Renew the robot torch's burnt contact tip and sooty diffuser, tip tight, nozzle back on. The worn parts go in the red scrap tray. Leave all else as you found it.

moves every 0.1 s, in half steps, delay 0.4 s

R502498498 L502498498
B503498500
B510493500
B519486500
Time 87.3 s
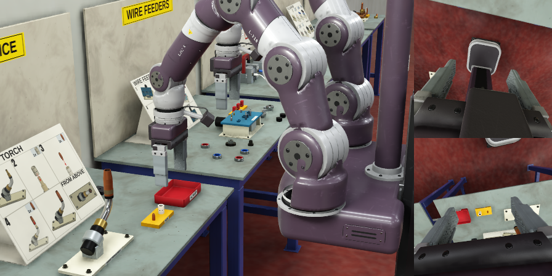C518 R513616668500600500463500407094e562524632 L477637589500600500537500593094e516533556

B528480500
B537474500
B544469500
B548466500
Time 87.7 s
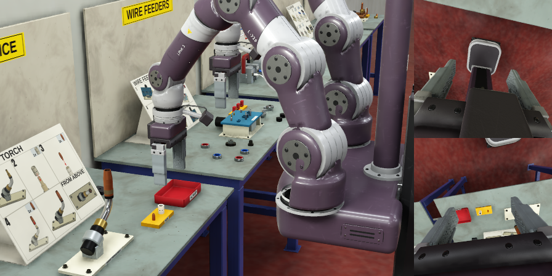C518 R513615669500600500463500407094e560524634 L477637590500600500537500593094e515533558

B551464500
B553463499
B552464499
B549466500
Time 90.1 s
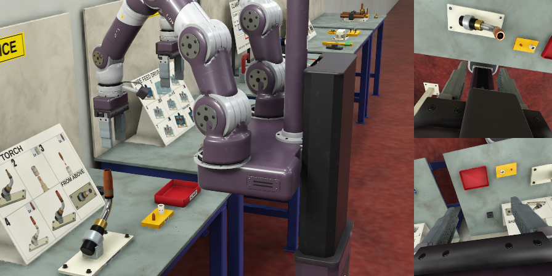C518 R473616730500600500463500407094e522524694 L437638652500600500541500591056e476533618

L493522513502532502500
L493522513500532500500
L491522511500532500500
L491522511500532500500
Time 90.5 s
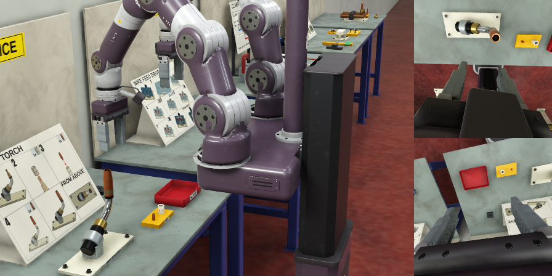C518 R473616730500600500463500407094e522524694 L435641654500600499555500583056e473536621

L491522511502532502500
L491522511502532502500
L493522513500532500500
L493522513500532500500
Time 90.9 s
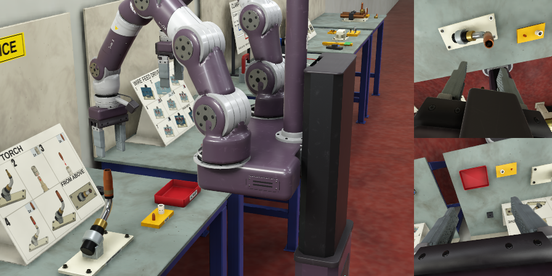C518 R473616730500600500463500407094e521524694 L433646657500600500574500567056e470539624

L493522513502532502500
L493520511502530502500
L495516511500526500500
L497512508500520500500
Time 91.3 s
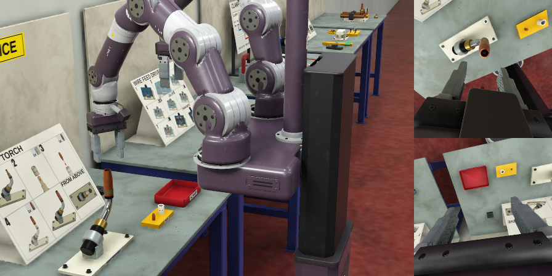C518 R473616730500600500463500407094e522524694 L432651660500600500587500550056e467544628

L497510506500516502500
L498508502500512500500
L498506500502508500500
L498502500502504500500
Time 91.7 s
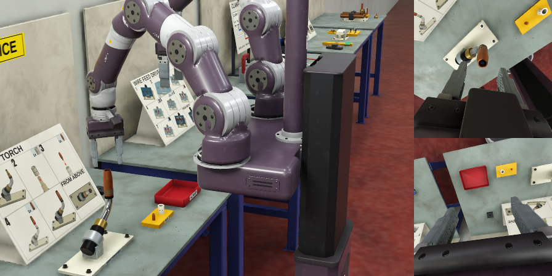C518 R473616730500600500463500407094e522524694 L430656663500600500596500529056e464548631

L500498498500502500500
hold
L502498498
hold
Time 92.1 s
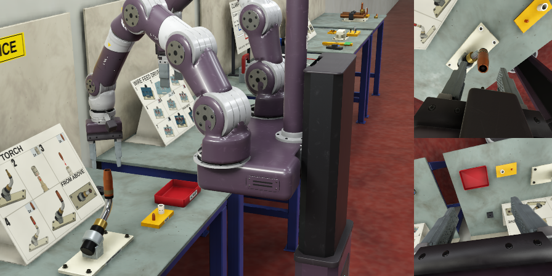C518 R473616730500600500463500407094e522524694 L429658664500600500598500519056e463550632

hold
L502498498
L504496496
hold
L502498498
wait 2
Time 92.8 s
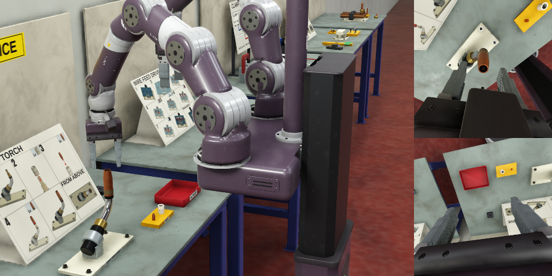C518 R473616730500600500463500407094e522524694 L429658664500600500598500518056e463550632

L502510498
L502524496
L502538498
L502548498
L504554498
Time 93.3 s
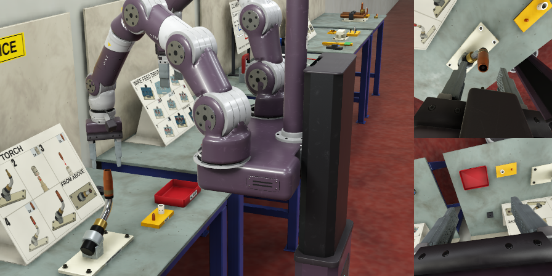C518 R473616730500600500463500407094e522524694 L429658664500600500598500518056e463549632

L504552498
L502542500
L502528500
L502512500
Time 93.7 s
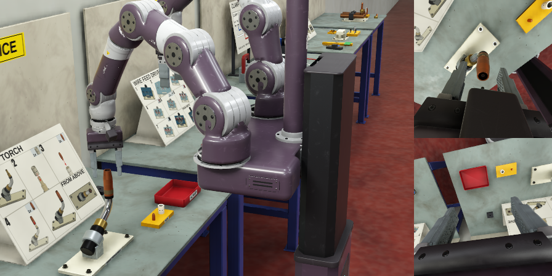C518 R473616730500600500463500407094e522524694 L429666664501600500598499518056e461554634

L502502498
hold
hold
L502498498500500500460
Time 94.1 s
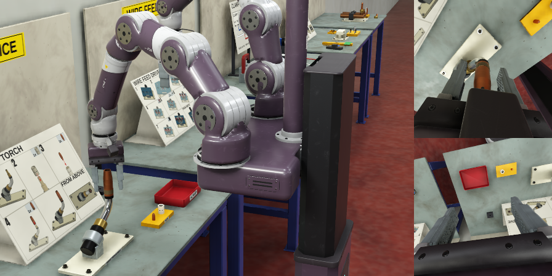C518 R473616730500600500463500407094e522524694 L429676664501600500598499518056e458561637

L502498500500500500460
L500498500500500500460
L502498498500500500475
hold
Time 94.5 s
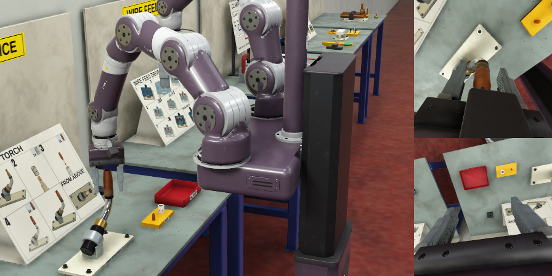C518 R473616730500600500463500407094e522524694 L429676664500600500598500518056e458561637

hold
hold
hold
L502496498
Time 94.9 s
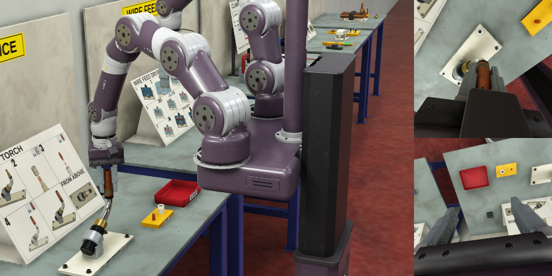C518 R473616730500600500463500407094e522524694 L429676664500600500598500518025e458561637

L502494498
L502492498
L502490498
L502488498
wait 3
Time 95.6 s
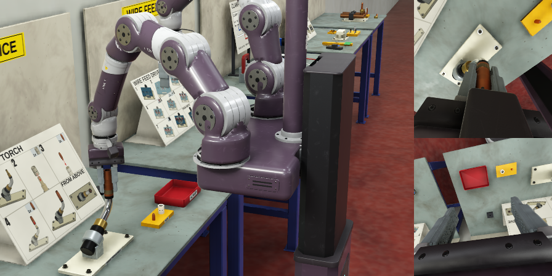C518 R473616730500600500463500407094e522524694 L429676664500600500598500518025e458561637

L502488498500488502500
L502488498500478502500
L500490498500474500500
L500492498502474500500
L500494498502474500500
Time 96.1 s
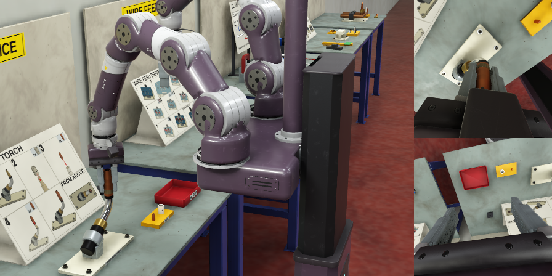C518 R473616730500600500463500407094e522524694 L429676664500600500598500518025e458561637

L500494498500476500500
L502494498500484500500
hold
hold
